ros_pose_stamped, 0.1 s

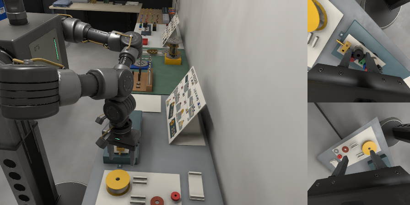R 485 -301 1113, 0 0 -100, -97 24 0, 66. L 406 -27 959, 0 0 -100, -51 86 0, 40. Camera 613 -855 1705, -5 84 -54, 100 8 4
right_pose: {position: {x: 0.4854, y: -0.3011, z: 1.1131}, orientation: {x: 0.614, y: -0.789, z: 0.000, w: 0.000}}
right_gripper: {position: 0.0663}
left_pose: {position: {x: 0.4061, y: -0.0271, z: 0.9593}, orientation: {x: 0.264, y: -0.964, z: 0.001, w: 0.000}}
left_gripper: {position: 0.0398}

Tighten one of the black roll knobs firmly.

right_pose: {position: {x: 0.4852, y: -0.3009, z: 1.1128}, orientation: {x: 0.614, y: -0.789, z: 0.000, w: 0.001}}
left_pose: {position: {x: 0.4063, y: -0.0273, z: 0.9592}, orientation: {x: 0.467, y: -0.884, z: 0.001, w: 0.000}}
